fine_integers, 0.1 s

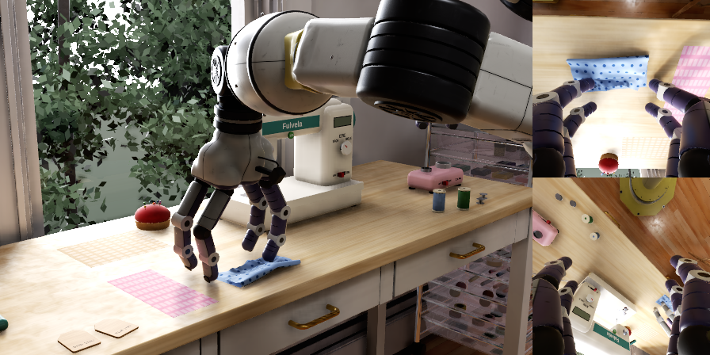R 571 0 1016, 0 0 -100, -48 88 0, 202, tips 29 -117 235, 29 116 235, -29 116 235, -29 -116 235. L 788 435 788, 10 -4 -99, 28 96 -1, 113, tips 29 70 234, 29 -68 235, -29 -70 235, -29 69 235. Camera 139 1418 1209, 49 -84 -23, -86 -50 0
57100,-9,101588,-7728,30449,-3,20170,2948,-11661,23464,2948,11640,23471,-2948,11640,23470,-2948,-11638,23471,78764,43484,78753,4249,30109,-323,11279,2940,7000,23436,2948,-6839,23488,-2948,-6951,23460,-2948,6929,23464

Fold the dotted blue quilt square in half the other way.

57108,-10,101585,-7729,30451,2,20170,2948,-11659,23465,2948,11634,23473,-2948,11634,23473,-2948,-11634,23473,78837,43446,78652,4241,30070,-240,11165,2945,6976,23437,2948,-6781,23524,-2948,-6997,23461,-2948,6975,23465
